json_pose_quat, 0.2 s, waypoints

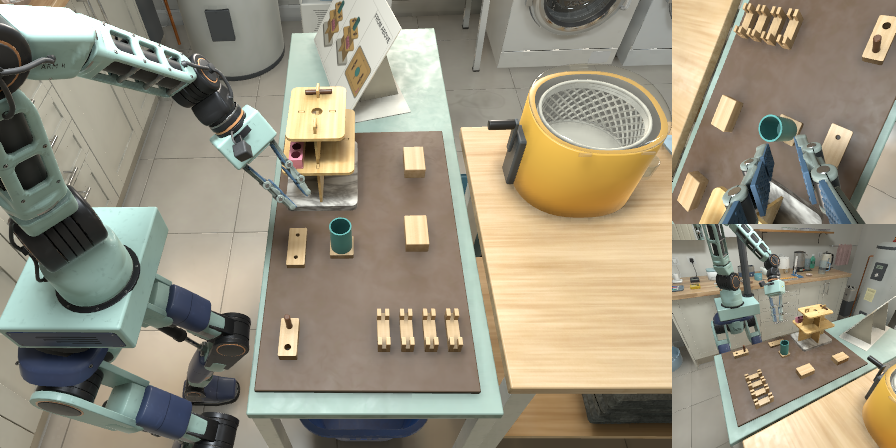R 377 172 206, 50 -12 -86, -71 -62 -33, 27. Base. Camera 515 -478 953, -6 61 -79, 100 3 -5
{"arm": {"position": [0.377, 0.172, 0.206], "rotation": [0.062, -0.861, 0.433, -0.260], "gripper": 0.027}, "base": [0.000, 0.000, 0.000]}

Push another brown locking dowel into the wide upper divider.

{"arm": {"position": [0.377, 0.138, 0.190], "rotation": [0.068, -0.849, 0.481, -0.207]}}
